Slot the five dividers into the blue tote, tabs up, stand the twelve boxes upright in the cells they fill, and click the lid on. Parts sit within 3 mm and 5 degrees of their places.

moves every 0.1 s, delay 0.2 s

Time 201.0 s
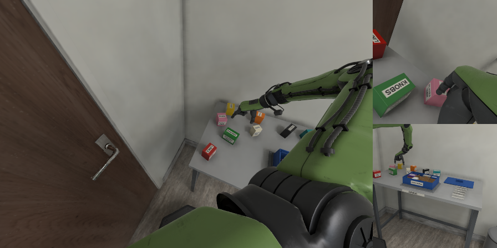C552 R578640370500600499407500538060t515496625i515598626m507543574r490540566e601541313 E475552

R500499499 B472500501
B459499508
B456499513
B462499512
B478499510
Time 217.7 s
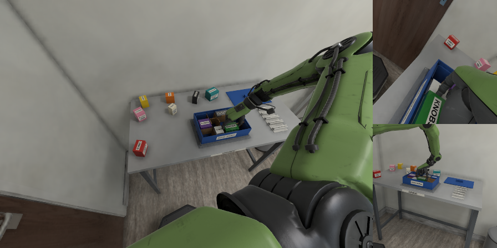C552 R561640358500600500402500479049t515503624i515590625m507544566r490542559e590535323 E475552

Ri500503500m500499504r500499504
Rm500499505r500499505
Rm500499505r500499505
hold
Rm500500502
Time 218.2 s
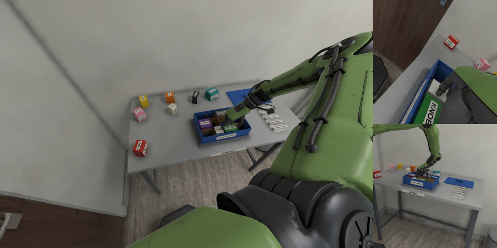C552 R561640358500600500402500479055t515499624i515595625m507543571r490541563e590535323 E475552

Rr500500501
Rm500500501
R499498500
R499492500e500493500
R500484500e500484500
R500478499e500478500
R500479499e500479500
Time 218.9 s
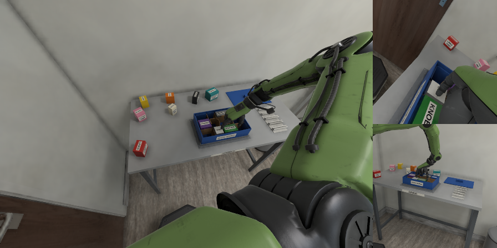C552 R561639359500600500402500479055t515499624i515595625m507543574r490540566e590536322 E475552

R500485499e500486500
hold
hold
hold
hold
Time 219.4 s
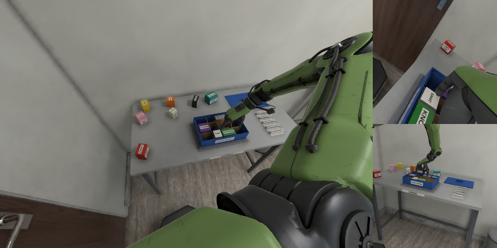C552 R561640358500600500402500479055t515499624i515595625m507543574r490540566e590535323 E475552

hold
B501500502
B504500510
B510500525
R498500501 B516501541
B521501555
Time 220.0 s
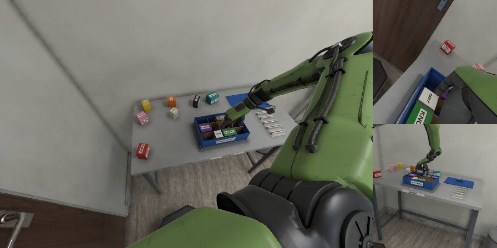C552 R561639359500600500402500479055t515499624i515595625m507543574r490540566e589535323 E475552

B525501564
R498500501 B529502571
B530502577
R498500500 B531502577
B529502574
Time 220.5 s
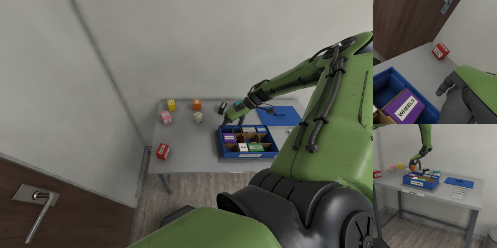C552 R561639359500600500402500479055t515499624i515595625m507543574r490540566e589535323 E475552

B528502569
B524502561
B520501548
R501499499 B514501535
R502499498 B508500520
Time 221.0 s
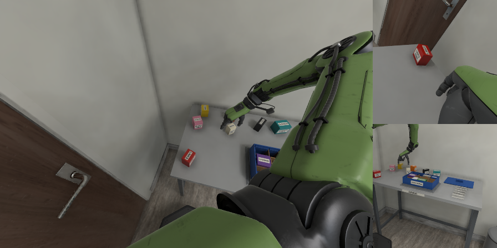C552 R561640358500600499402500479055t515499624i515595625m507543574r490540566e592535320 E475552

hold
R502500498
hold
hold
hold
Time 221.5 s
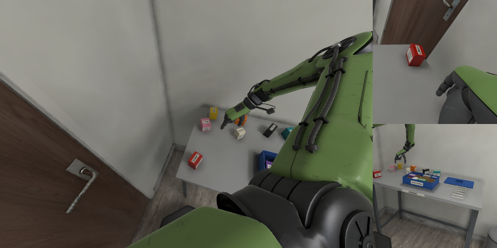C552 R561640358500600500402500479055t515499624i515595625m507543574r490540566e589535323 E475552

hold
hold
hold
R509502502503498501500t500509500i500492500
R520505504507495503500t500513500i500488500
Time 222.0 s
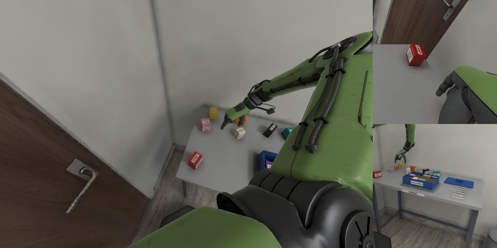C552 R561640358500600500402500479055t515499624i515595625m507543574r490540566e590535323 E475552

R533509505512492504500t500509500i500493500
R540510504515490505500t500505500i500495500m500500499r500500499
R538509502514492504500t500502500i500497500m500501500r499500500
R528507500511494502500t500503500i500496500
R515505500t500506500i500494500m500500497r500500498
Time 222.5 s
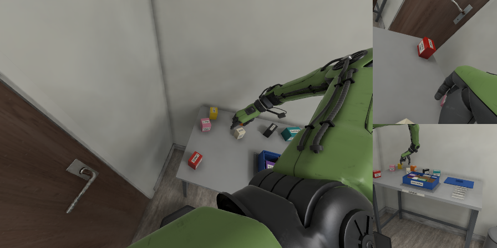C552 R576643361492598519406499467038t515510624i515583625m507543574r490540565e598542316 E475552

R504502500502499500500t500501500i500498500m499500500r501500500
Ri500501500m500500501
Rm500500502
hold
hold
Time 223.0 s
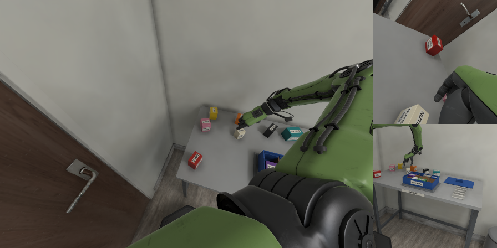C552 R580644362491597524407500464035t515512624i515581625m506544574r491540565e600543314 E475552

R500502500
R500509500e499509501
R500517500e499517501
R500522501e499522501
R500521501e499521501
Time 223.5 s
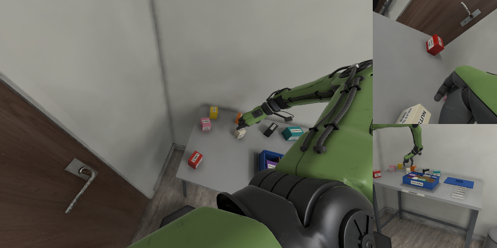C552 R580645362491597524407500464036t515512624i515582625m506544574r491540565e600542314 E475552

R500515501e500515500
hold
hold
hold
hold
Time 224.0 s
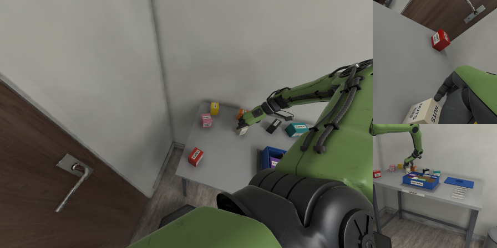C552 R580644362491597524407500464036t515512624i515582625m506544574r491540565e600543314 E475552

hold
Rt500506500i500495500
hold
Ri500495500
Rt500504500i500495500
Rt500503500i500495500
Rt500503500i500495500
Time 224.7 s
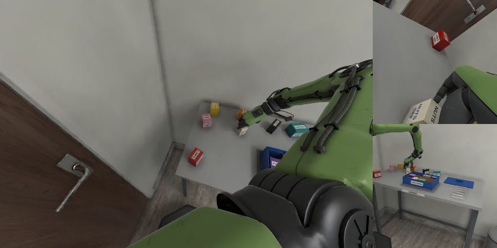C552 R580644362491597524407500464027t515518624i515576625m506544574r491540565e600543314 E475552

Rt500504500i500495500
Rt499500500i500499500
Rt500504499i500495499m500500499r500500499
Rt501505499i501494499m500500497r500500497
Rt501507499i501493499
Rm500500497r500500497
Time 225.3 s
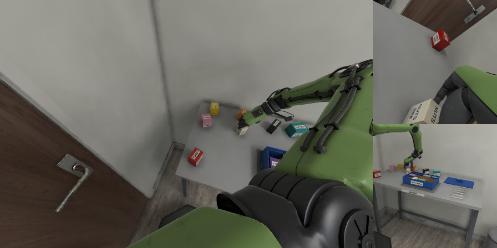C552 R580644362491597524407500464023t515520624i515572625m506544573r491540565e600543314 E475552

Rm500500497r500500497
Rm500500497
Rm500500497r499501498
hold
R499495500e500494500
R499487500e500486500
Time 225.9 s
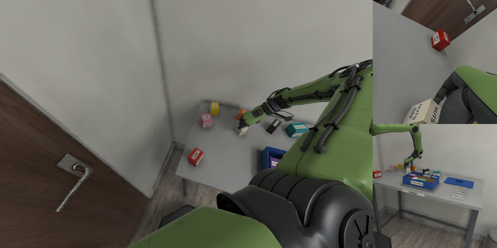C552 R580644362491597524407500464023t515520624i515572625m506544568r490541560e600543314 E475552

R499478500e499480501
R500472499e500476500
R500471499e500475500
R500472499e500476500
R500474498501500499500e500476500
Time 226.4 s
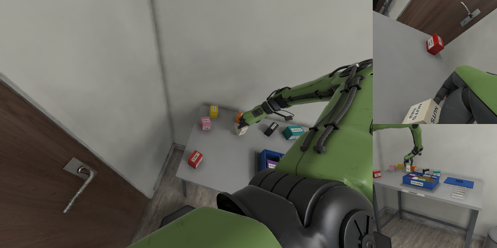C552 R580643362490597523407499464023t515520624i515572625m506544567r490541560e600544314 E475552

R500475498e500477500
R500477498e500477500
R499483498e500479500
R499491499
hold
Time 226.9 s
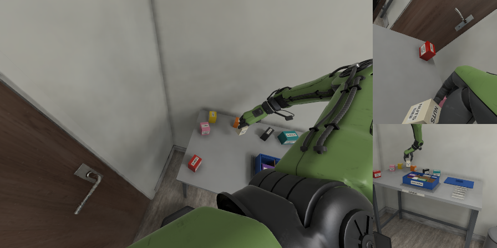C552 R580644362490597524407500464023t515520624i515572625m506544567r490541560e600543314 E475552

hold
hold
R500499500
hold
B493500494
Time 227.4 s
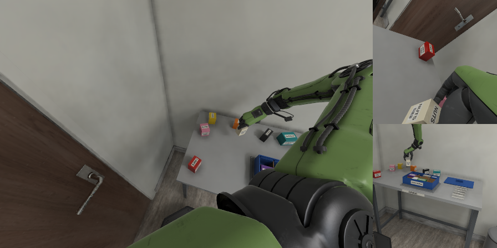C552 R580645362491597524407500464023t515520624i515572625m506544567r490541560e600543314 E475552

B479500483
B462501470
R504498494 B450502459
B443503454
B441503453
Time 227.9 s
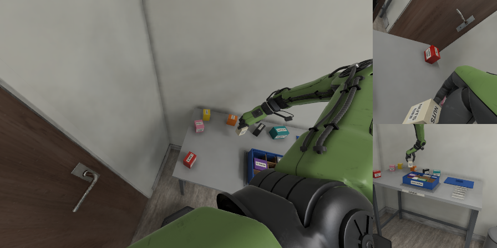C552 R580645361491597523407500464023t515520624i515572625m506544567r490541560e598543316 E475552

B444502458
B454502466
B469501476
B485500489
R496501504
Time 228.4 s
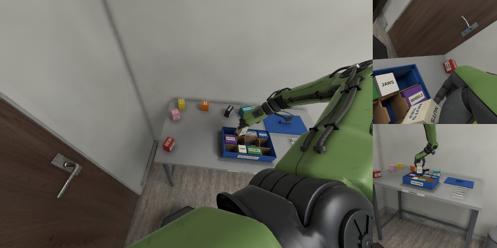C552 R580644362490597524407500464023t515520624i515572625m506544567r490541560e598544318 E475552

R496501505
hold
hold
hold
hold
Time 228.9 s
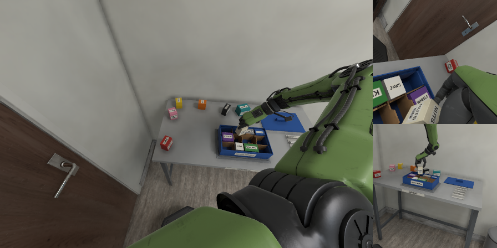C552 R580644362491597524407500464023t515520624i515572625m506544567r490541560e600543314 E475552

hold
hold
hold
hold
R499500503500507500500
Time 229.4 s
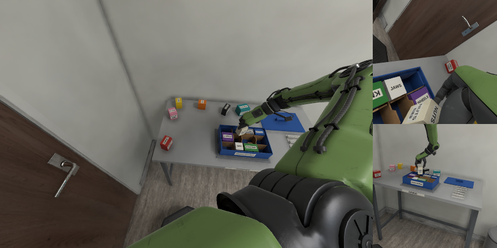C552 R580644362491597524407500464023t515520624i515572625m506544567r490541560e600543314 E475552

R497501508500514500500
R495501513501522501500
R496501516501526501500
R496501515501525501500
R497501512501519501500
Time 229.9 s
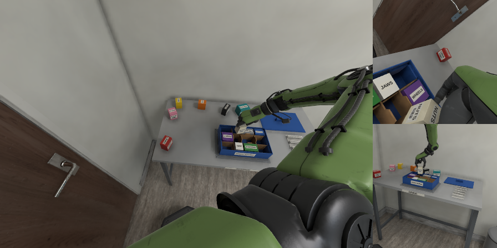C552 R579645365496597526401500486023t515520624i515572625m506544567r490541560e603544312 E475552

R498501507501511500500
hold
hold
hold
R500498501
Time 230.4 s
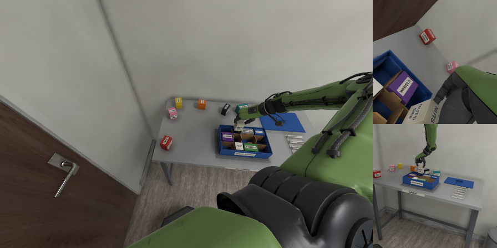C552 R578645369502596527400499509023t515520624i515572625m506544567r490541560e605545308 E475552

R499498502500501500500
hold
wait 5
R500501500
R500502500
R500502500
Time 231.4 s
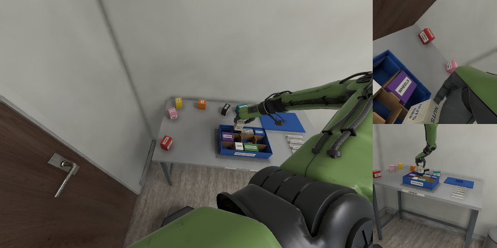C552 R578645370502596527401499510023t515520624i515572625m506544567r490541560e605545309 E475552

R500502500
R500502500
R499503500
R499503500
R500503500
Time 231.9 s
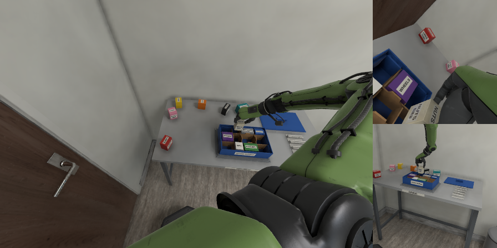C552 R578645370502596527401499510023t515520624i515572625m506544567r490541560e605545309 E475552

R500503500
R500504500
R500504500
R500505500
R499505500
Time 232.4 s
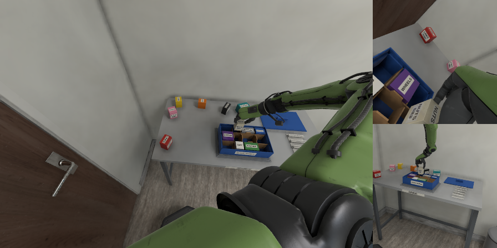C552 R578645370502596527401499510023t515520624i515572625m506544567r490541560e605545309 E475552

R499505500
R500505500
R500505500
R500505500
R499505500
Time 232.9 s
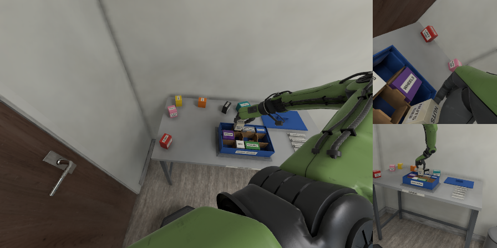C552 R578645370502596527401499510023t515520624i515572625m506544567r490541560e605545309 E475552

R499505500
R500505500
R500505500
R500506499
R500506499
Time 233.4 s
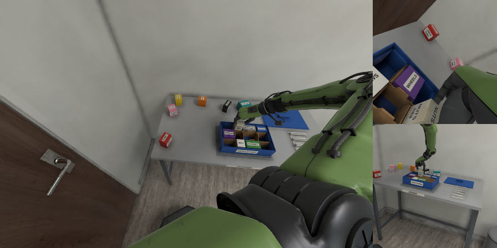C552 R578645370502596527401499510023t515520624i515572625m506544567r490541560e605545309 E475552

R500505500
R500505500
R499505500
R499505500
R500505500
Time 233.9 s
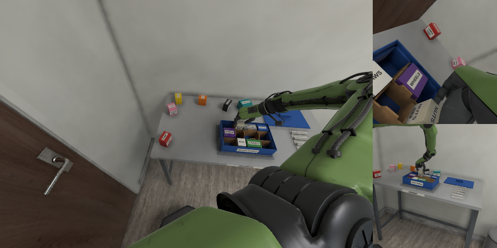C552 R578645370502596527401499510023t515520624i515572625m506544567r490541560e605545308 E475552

R500504500
R500504500e500505500
R499504500e500505500
R500504500e500505500
R500503500e500504500
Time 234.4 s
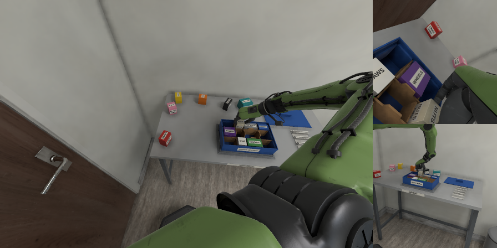C552 R578645370502596527401499510023t515520624i515572625m506544567r490541560e605545308 E475552

R500503500e500504500
R500503499e500504500
R500503500e500503500
hold
R499502500
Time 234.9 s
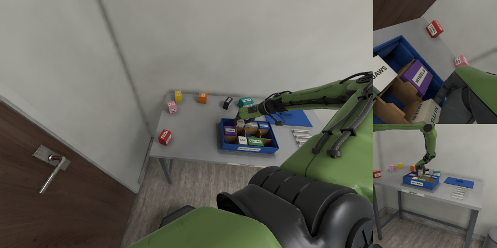C552 R578645370502596527401499510023t515520624i515572625m506544567r490541560e605545308 E475552

hold
hold
R500500500
hold
hold
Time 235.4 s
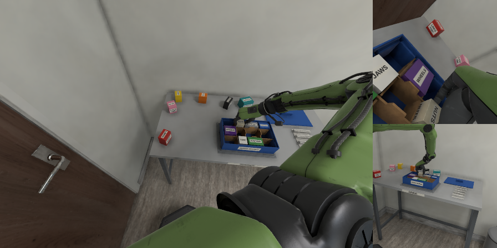C552 R578645370502596527401499510023t515520624i515572625m506544567r490541560e605545309 E475552

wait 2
Rt501504499i500496499m500500499
Rt500501500i500499500m500500499
Rt500499500i500501500m500500501
Rt500498500i500502500m500500501
Rt500496500i500503500
Rt500496500i500504500
Rt500498500i500504500m500500502r500500502
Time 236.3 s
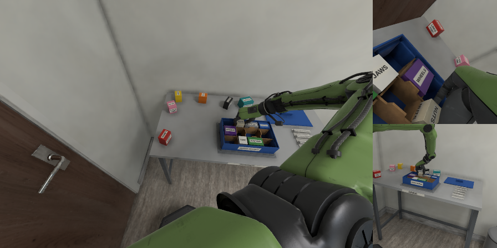C552 R578645370502596527401499510025t515518624i515574625m506544567r490541560e605545309 E475552

Rm500500504r500499504
Rm500500505r500499505
Rm500500504
Rm500500503r500500503
hold
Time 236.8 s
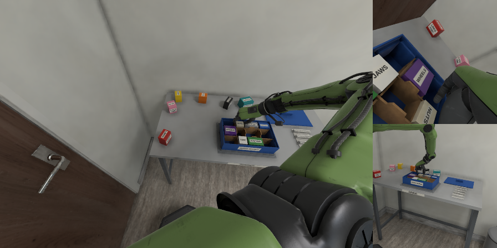C552 R578645370502596527401499510030t515516624i515578625m506543572r490540564e605545309 E475552

hold
R499499500
R499494500e500495500
R500488500e500488500
R500484500e500484500
R500488499e500488500
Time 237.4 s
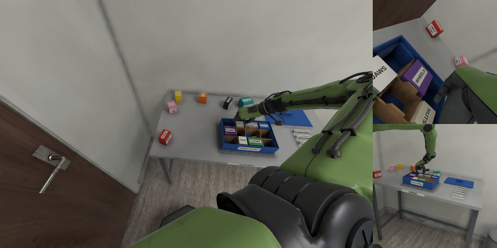C552 R578645370502596527401499510030t515516624i515578625m506543574r490540566e605546308 E475552

hold
hold
hold
hold
hold
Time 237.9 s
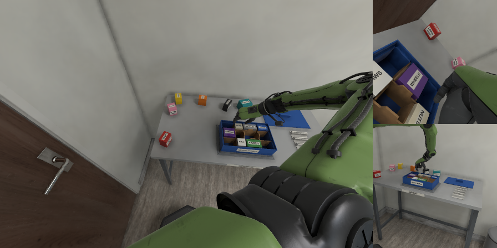C552 R578645370502596527401499510030t515516624i515578625m506543574r490540566e605545308 E475552

B501500503
B505500512
B511500527
R498500502 B517501544
B522501558
R496500502 B526502569
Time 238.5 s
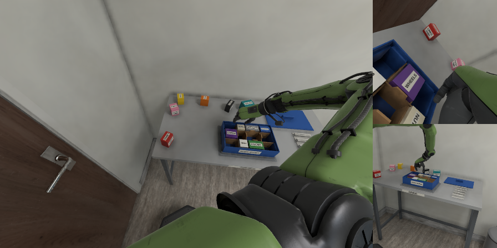C552 R578645370502596527401499510030t515516624i515578625m506543574r490540566e604545309 E475552

B529502575
B531502580
B531502579
B530502577
B527502570
